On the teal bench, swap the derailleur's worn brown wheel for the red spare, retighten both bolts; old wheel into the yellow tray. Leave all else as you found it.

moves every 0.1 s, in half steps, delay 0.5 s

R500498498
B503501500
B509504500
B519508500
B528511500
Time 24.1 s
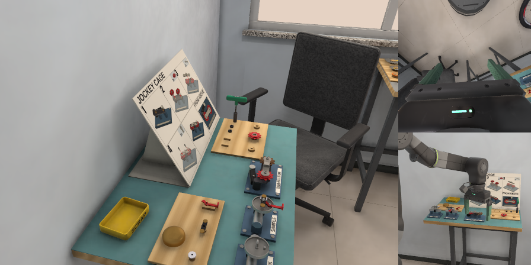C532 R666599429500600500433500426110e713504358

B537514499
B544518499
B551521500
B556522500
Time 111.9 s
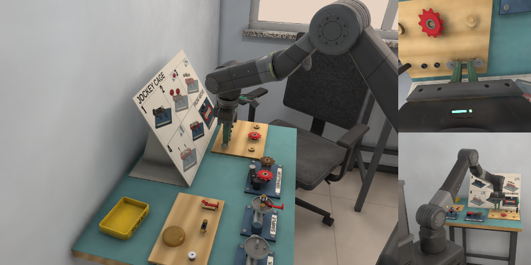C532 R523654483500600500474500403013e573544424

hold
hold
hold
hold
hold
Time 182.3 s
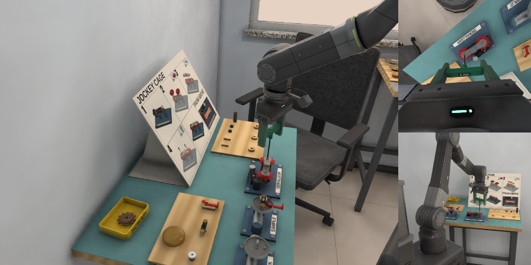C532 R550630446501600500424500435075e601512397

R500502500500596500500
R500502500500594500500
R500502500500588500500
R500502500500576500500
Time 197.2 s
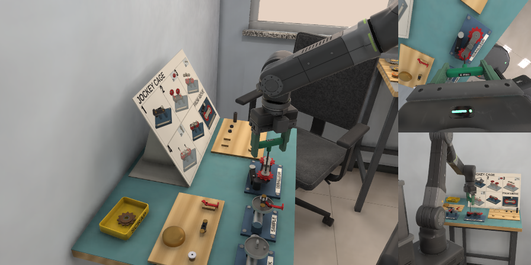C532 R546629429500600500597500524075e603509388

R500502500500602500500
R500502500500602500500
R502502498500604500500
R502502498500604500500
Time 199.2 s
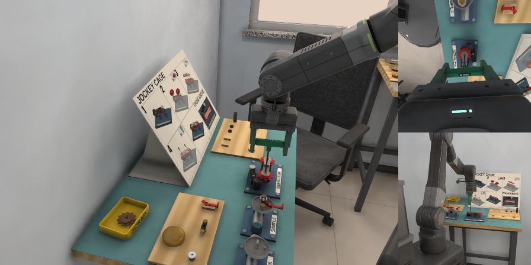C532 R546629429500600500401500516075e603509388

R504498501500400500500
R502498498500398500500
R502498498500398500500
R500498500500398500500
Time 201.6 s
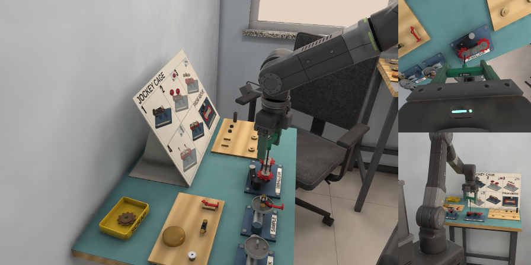C532 R546628429500600500559500581075e603509388

hold
R502502500
hold
hold
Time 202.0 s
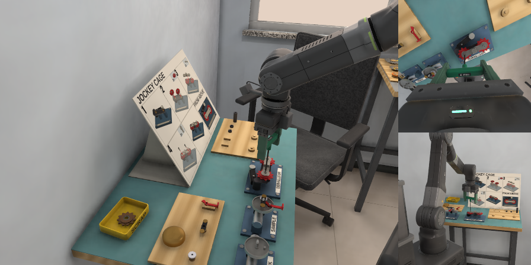C532 R546628429500600500558500581075e603509388

R502502500500542500500
R502502500500586500500
R502502498500602500500
R502502498502602498500
R500502498500602498500
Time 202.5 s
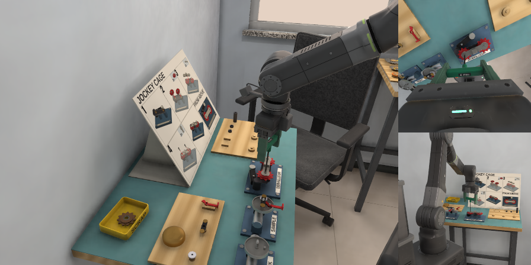C532 R546629429500600500558500581075e602510389

R502502500500604500500
R502502500500604500500
R502502500500604500500
R502502498500604500500
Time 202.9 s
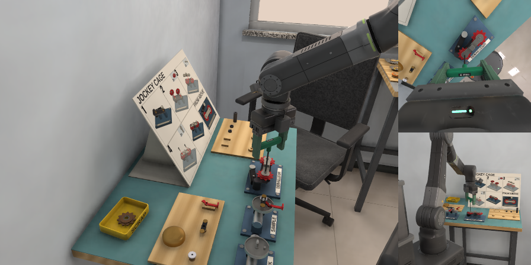C532 R546629429500600499591501542075e602510389

R502502498502602500500
R500502498500602500500
R500502500500604500500
R500502500500604500500
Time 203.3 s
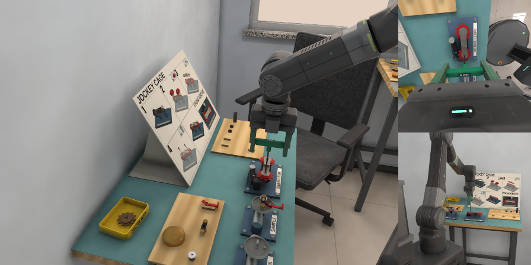C532 R546629429500600500594500467075e602510389

R502502500500602500500
R502502500500602500500
R502502500500604500500
R502502500500604500500
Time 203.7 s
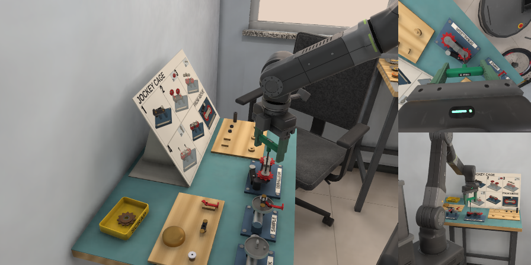C532 R546629429500600500544500410075e602509388

R502502500502604500500
R502502500502602500500
R502502500500602500500
R502502500500604500500
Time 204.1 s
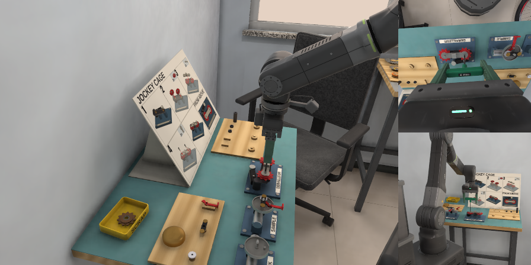C532 R546629429500600500469500405075e602510389

R502500500502596500500
R502494498502560500500
R502490500500514500500
R502490500500460500500
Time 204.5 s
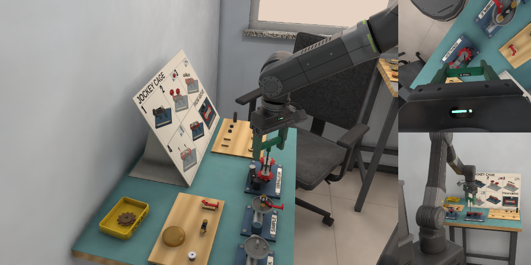C532 R546629429500600500411500454075e602510388

R500494500500420500500
R500498498500402500500
R502500498500398500500
R502498498500400500500
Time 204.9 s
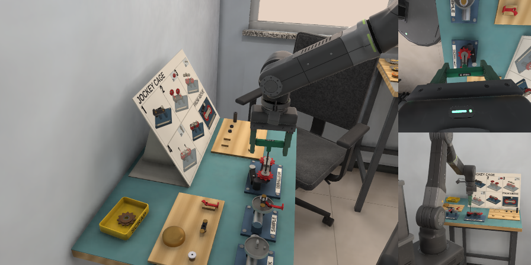C532 R546629429500600500401500517075e602509388

R502498500500400500500
R502498500500398500500
R502500500498398500500
R502500498498398500500
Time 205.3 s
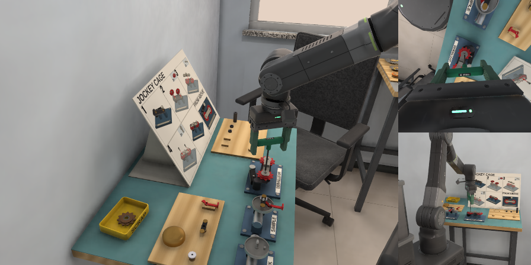C532 R546628429500600500405500468075e603509388

R502498498500398500500
R502498498500398502500
R502498500500400502500
R502500500500400500500
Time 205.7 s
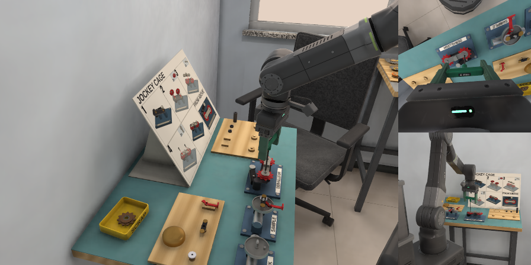C532 R546628429500600501455500411075e603509388

R500498500500398500500
R500498498500398500500
R502498498500398500500
R502500498500398502500
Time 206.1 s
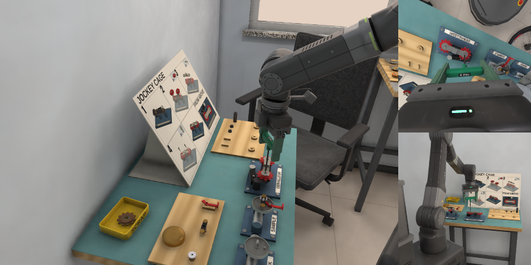C532 R546628429500600500531500405075e603509388

R502500500500398502500
R502498500500398500500
R502498500500398500500
R502498498500400500500
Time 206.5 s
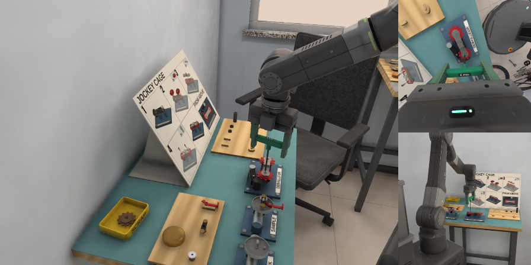C532 R546628429500600500588500453075e603509388

R502498498500406500500
R502498498500442500500
R502500500500480500500
hold
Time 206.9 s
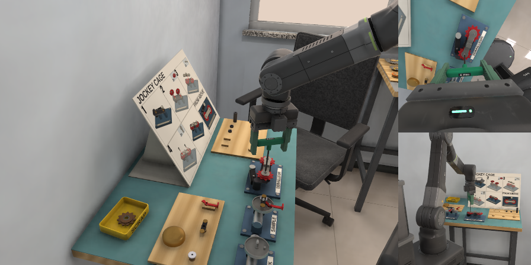C532 R546628429500600500596500529075e603509388

hold
hold
hold
hold
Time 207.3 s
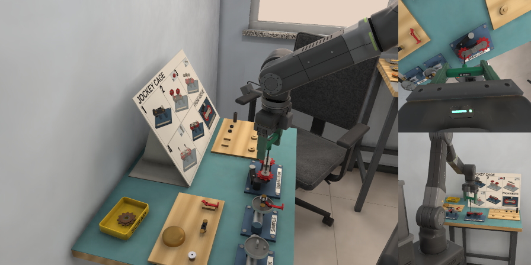C532 R546628429500600500560500580075e603509388

R502498500
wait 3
R502506498
R500512498
R500508498
hold
hold
R502504500500542500500
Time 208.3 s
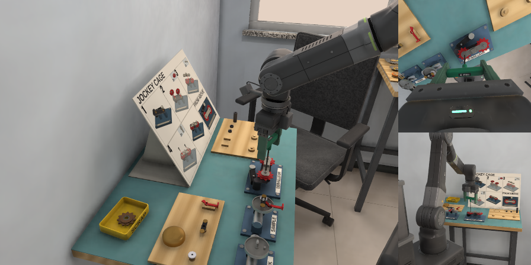C532 R546628430500600500559500581075e603509388

R502504500500586500500
R502502500500600500500
R502502500500602500500
R502502498500604500500
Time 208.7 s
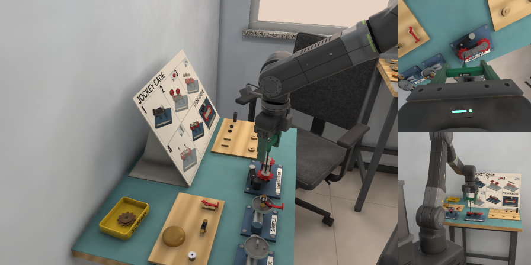C532 R546629429500600500559500581075e602510389

R502502498502604500500
R502502498500602500500
R500502500500602500500
R500502500500602500500
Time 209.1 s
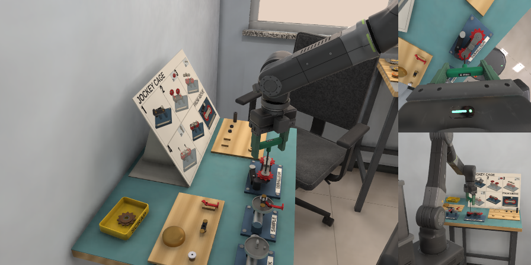C532 R546629429500600500594500534075e602510389

R500502500500602500500
R502502500500604500500
R502502500500604500500
R502502500502604500500
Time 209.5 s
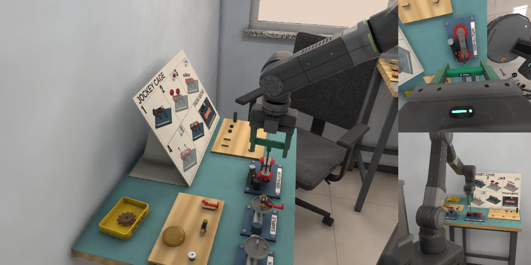C532 R546629429500600500591500458075e602510389

R500502498502602500500
R500502500500602500500
R502502500500604500500
R502502500500604500500
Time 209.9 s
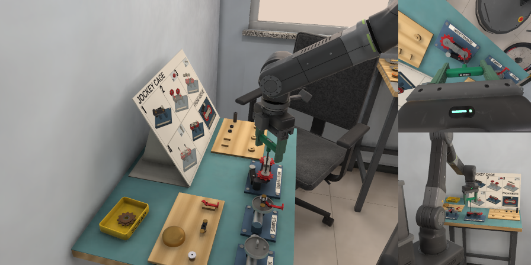C532 R546629429500600500535500406075e602510389

R502502500502602500500
R502502500502602500500
R502502500502602500500
R502502500500604500500
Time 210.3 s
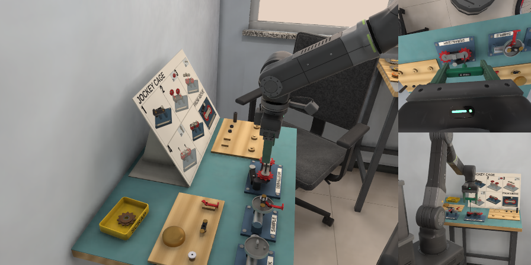C532 R546629429500600500459500409075e602510389

R502500500500596500500
R502496500502560500500
R502490500502514500500
R502488500500460500500
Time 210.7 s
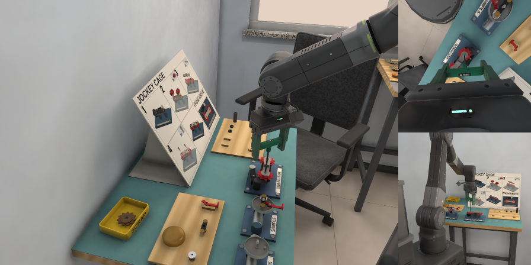C532 R546629429500600500407500463075e602510389

R502494500500420500500
R500498498500402500500
R500500498500398500500
R502498500500398500500
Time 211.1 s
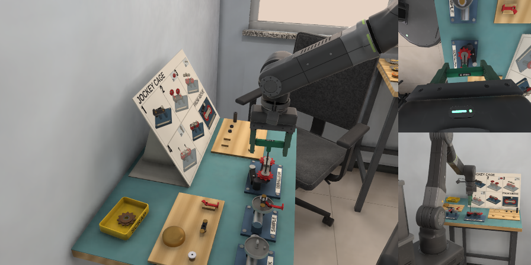C532 R546629429500600500402500517075e602510389

R502498500498400500500
R502498500498400500500
R502500498500398500500
R502500498500398502500
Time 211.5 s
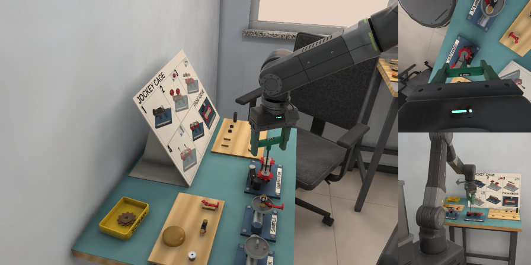C532 R546628429500600501409500459075e603509388

R502498498500398502500
R502498500500398500500
R502498500500398500500
R500500498500400500500
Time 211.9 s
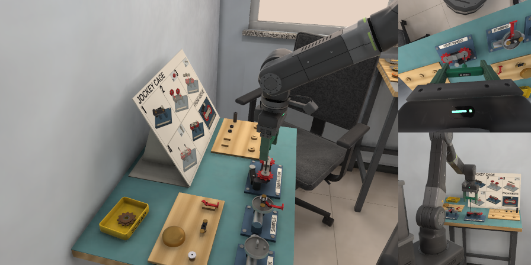C532 R546628430500600500464500407075e603509388

R502500498500400500500
R502498500500398500500
R502498500500398502500
R502498498500398502500
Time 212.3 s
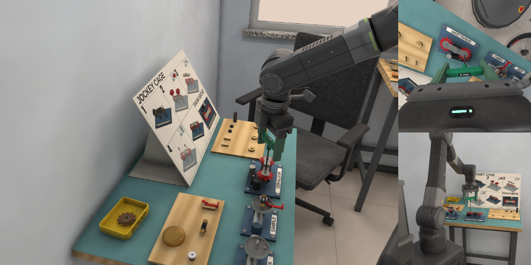C532 R546628429500600500540500408075e603509388

R502498498500398500500
R502498500500398500500
R500500500500398500500
R502500498500400500500
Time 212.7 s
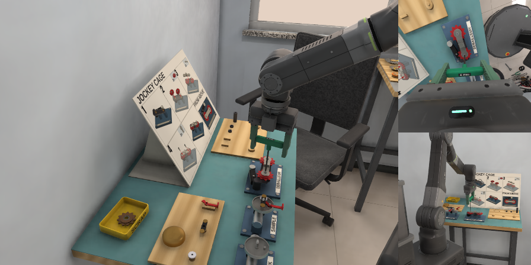C532 R546628429500600500593500462075e603509388

R502498498500406500500
R502498500500442502500
R502498500500480500500
R502498500500496500500
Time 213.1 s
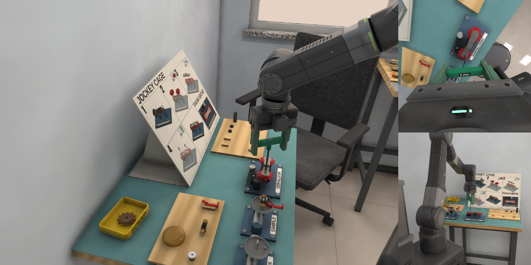C532 R546628429500600500592500538075e603509388

hold
hold
R502506498
R502512498
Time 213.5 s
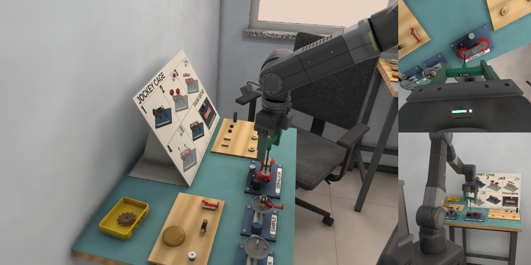C532 R546628429500600500559500581075e603509388

R502510498
hold
hold
R502504500500542500500
R502504500500586500500
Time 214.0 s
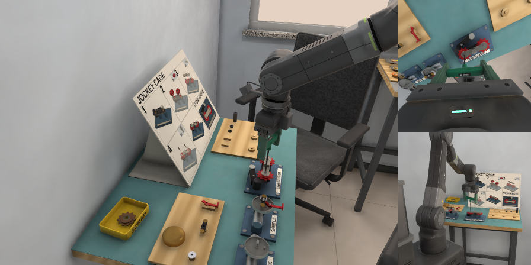C532 R546629429500600500558500581075e603509388

R502504498500602498500
R502504498500604498500
R502502498500604500500
R502502498500602500500
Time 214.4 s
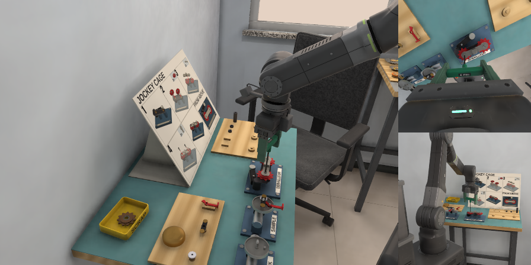C532 R546629429500600500558500581075e602510389

R502502500500602500500
R502502500500604500500
R502502500500604500500
R502502498500602500500
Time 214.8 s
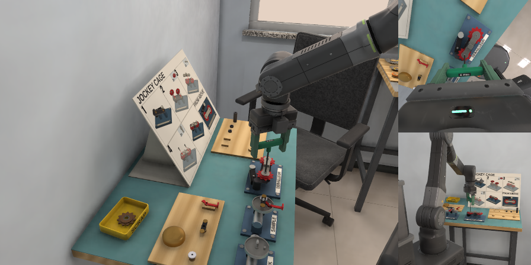C532 R546629429500600500597500524075e602510389

R500502498500602500500
R500502498500604500500
R500502500500604500500
R502502500500604500500
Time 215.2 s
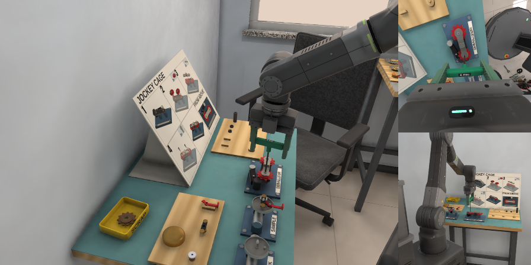C532 R546630429500600500586500449075e602510389

R502502500500604500500
R502502500500602500500
R502502500500602500500
R502502500502604500500
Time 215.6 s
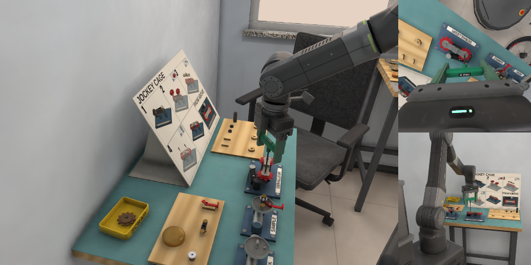C532 R546630429500600500526500403075e602510388

R502502498502604500500
R502502500500602500500
R502502500500602500500
R502502500500596500500
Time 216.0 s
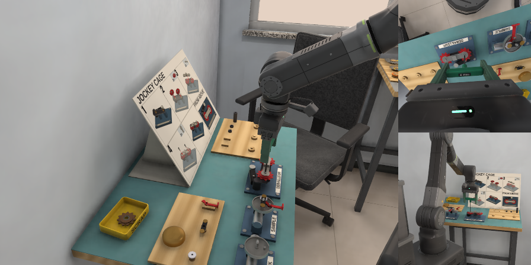C532 R546630429500600500451500413075e602510389

R502496500502560500500
R502490500502516500500
R502488500500462500500
R502494498500420500500
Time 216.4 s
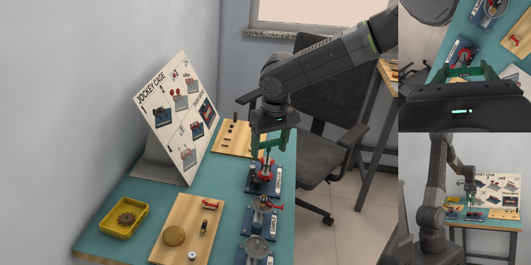C532 R546630429500600500404500472075e602510389

R502498498500402500500
R500500500500398500500
R502500500500398500500
R502500500500400500500
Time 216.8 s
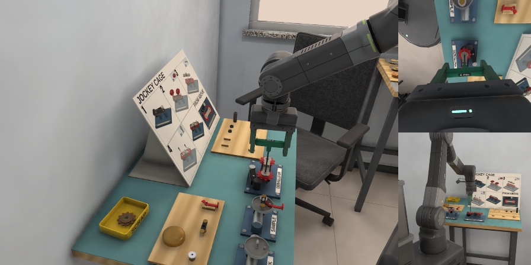C532 R546629429500600500401500516075e603509388

R502498498500400500500
R502498498498398500500
R502498498498398500500
R500498500500398500500
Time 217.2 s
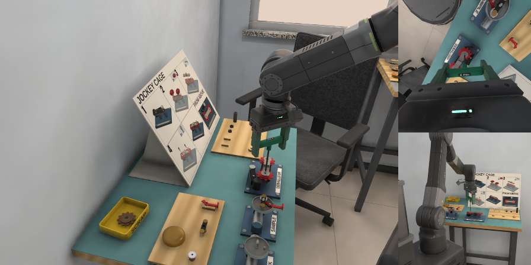C532 R546628429500600500413500450075e603509388

R500498500500398500500
R502500498500398502500
R502500498500398502500
R502498500500400500500
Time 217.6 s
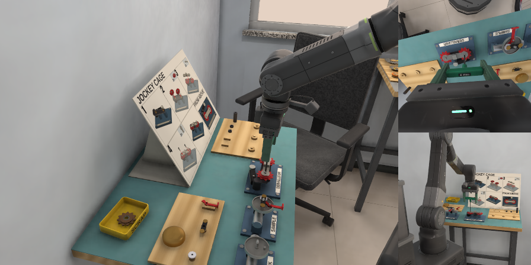C532 R546628429500600500473500404075e603509388

R502498500500400500500
R502498500500398500500
R502498498500398500500
R502500498500398500500
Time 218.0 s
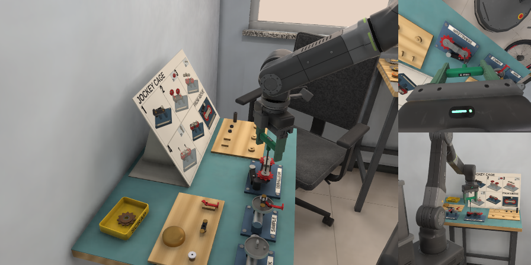C532 R546628429500600500548500413075e603509388

R502500498500398502500
R502498500500398502500
R502498500500398500500
R500498500500406500500
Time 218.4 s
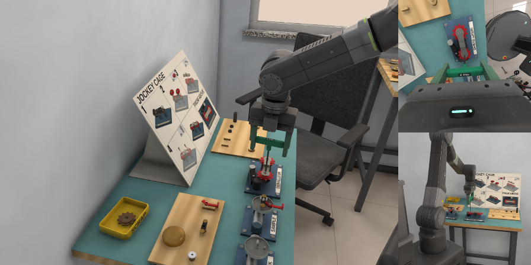C532 R546628429500600500596500471075e603509388

R500498498500442500500
R502498498500480500500
hold
hold
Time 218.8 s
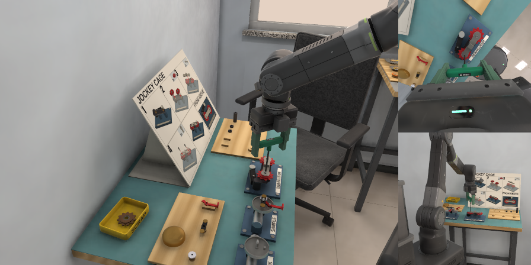C532 R546628429500600500588500547075e603509388

R502506500
R502512500
R502510500
hold
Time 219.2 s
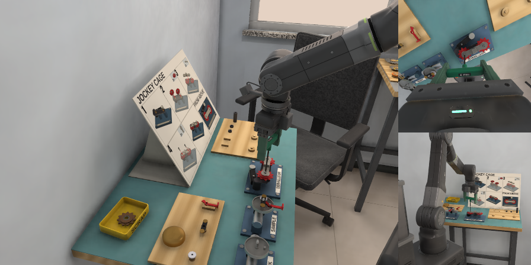C532 R546628429500600500558500581075e603509388

hold
R502504498500544500500
R502504498500588500500
R502504498500602500500
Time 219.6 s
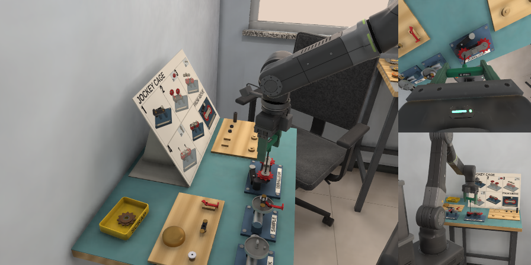C532 R546630429500600500559500581075e602510389

R502504498500604500500
R500504498500606500500
R500502498500606500500
R500502500498604500500
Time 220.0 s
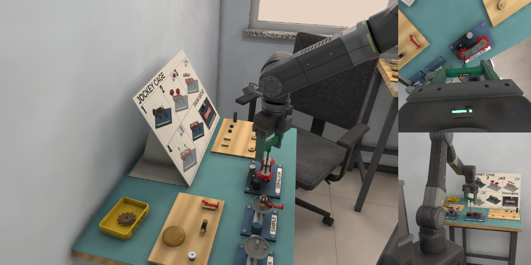C532 R546630429500600500575500566075e602510389

R502502500498604500500
R502502498500606500500
R500502498502606500500
R500502498500606500500
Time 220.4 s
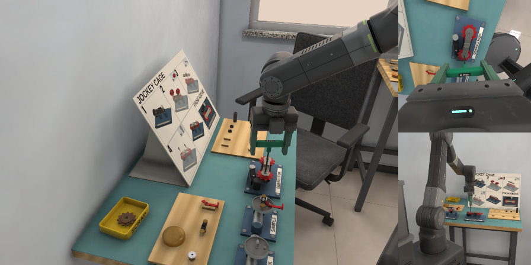C532 R546630429500600500600500493075e602510389

R500502500500606500500
R500502500500604500500
R502502500500604500500
R502502500500606502500
